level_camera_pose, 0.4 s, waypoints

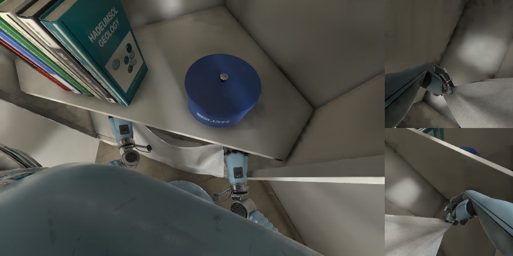R 141 549 136, -6 72 69, -8 -69 72, 0, tips 16 89 123, 24 94 127, 7 101 128, -11 92 122, -28 96 107. L -338 553 285, -57 67 47, 2 58 -82, 0, tips 16 -87 123, 25 -100 127, 6 -101 127, -11 -99 123, -27 -101 106. Camera 954, 0 93 36, 100 0 0
R535637284494572569492431572000t500500500i500500500m500500500r500500500l500500500 L415638321443567547502558418000t500500500i500500500m500500500r500500500l500500500

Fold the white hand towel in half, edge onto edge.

R538646300489574566521437574000t502514492i498489496m499490496 L416647337450572549502558418000t502489494i498510496m500505498l500499500
